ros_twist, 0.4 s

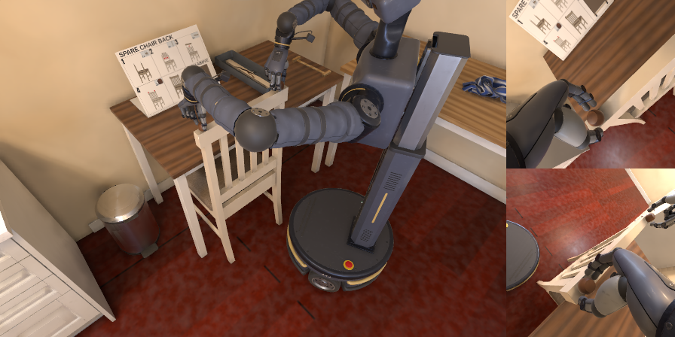R 393 -80 968, -2 -20 -98, 10 97 -20, 38, tips 14 20 124, 24 73 125, 6 73 125, -10 40 66, -22 39 59. L 560 261 970, -16 12 -98, -78 59 20, 38, tips 15 -20 124, 24 -73 125, 7 -73 125, -10 -40 66, -22 -39 59. Base. Camera 52 943 1641, 28 -61 -74, -92 -40 -2

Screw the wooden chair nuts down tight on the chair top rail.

right_twist: {linear: {x: -0.003, y: -0.001, z: 0.000}, angular: {x: 0.00, y: 0.00, z: 1.98}}
right_gripper: {position: 0.038}
right_thumb: {thumb_x: 0.000, thumb_y: 0.000, thumb_z: 0.000}
right_index: {index_x: 0.000, index_y: 0.000, index_z: 0.000}
right_middle: {middle_x: 0.000, middle_y: 0.000, middle_z: 0.000}
right_ring: {ring_x: 0.000, ring_y: 0.000, ring_z: 0.000}
right_little: {little_x: 0.000, little_y: 0.000, little_z: 0.000}
left_twist: {linear: {x: 0.001, y: 0.002, z: -0.001}, angular: {x: 0.00, y: 0.00, z: 1.92}}
left_gripper: {position: 0.038}
left_thumb: {thumb_x: 0.000, thumb_y: 0.000, thumb_z: 0.000}
left_index: {index_x: 0.000, index_y: 0.000, index_z: 0.000}
left_middle: {middle_x: 0.000, middle_y: 0.000, middle_z: 0.000}
left_ring: {ring_x: 0.000, ring_y: 0.000, ring_z: 0.000}
left_little: {little_x: 0.000, little_y: 0.000, little_z: 0.000}
cmd_vel: {linear: {x: 0.000, y: 0.000}, angular: {z: 0.000}}
